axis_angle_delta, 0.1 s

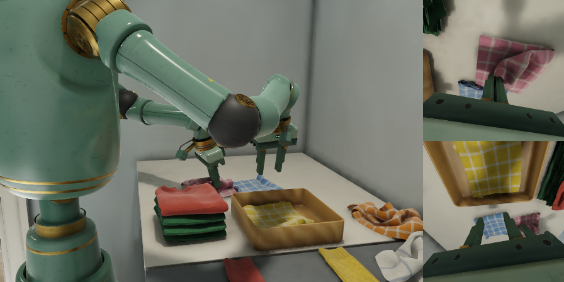R 460 -294 916, 12 23 -97, -96 29 -5, 43. L 413 -125 836, 29 -1 -96, 23 97 6, 2. Base. Camera -233 -977 1222, 58 78 -24, 81 -59 1

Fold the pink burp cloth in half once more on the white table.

left position: 0.2 -0.3 -0.3; rotation: -0.82 -0.57 0.00 1.3; gripper: 0.0
base: 0.0 0.0 0.0
